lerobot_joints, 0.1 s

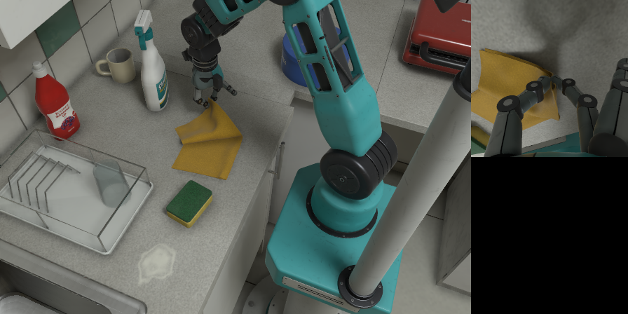R joints 18 26 116 0 38 96, 418 -134 56, -1 0 -100, -42 -91 1, 0, tips 0 -5 122, 19 74 118, 0 6 124, -19 74 118. Camera 47 579 833, 24 -58 -78, -92 -39 0
{"j1.pos": 18.4, "j2.pos": 26.3, "j3.pos": 115.5, "j4.pos": 0.3, "j5.pos": 38.4, "j6.pos": 96.4, "grip.pos": 0, "thumb_x.pos": 0.0, "thumb_y.pos": -5.5, "thumb_z.pos": 121.8, "index_x.pos": 19.3, "index_y.pos": 74.3, "index_z.pos": 117.9, "middle_x.pos": 0.0, "middle_y.pos": 6.1, "middle_z.pos": 124.3, "ring_x.pos": -19.3, "ring_y.pos": 74.3, "ring_z.pos": 117.9}

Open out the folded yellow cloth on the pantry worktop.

{"j1.pos": 21.8, "j2.pos": 25.9, "j3.pos": 116.4, "j4.pos": 0.7, "j5.pos": 37.7, "j6.pos": 106.3, "grip.pos": 0, "thumb_x.pos": 0.0, "thumb_y.pos": 20.4, "thumb_z.pos": 104.7, "index_x.pos": 19.3, "index_y.pos": 74.5, "index_z.pos": 118.1, "middle_x.pos": 0.0, "middle_y.pos": -32.7, "middle_z.pos": 93.5, "ring_x.pos": -19.3, "ring_y.pos": 74.5, "ring_z.pos": 118.1}
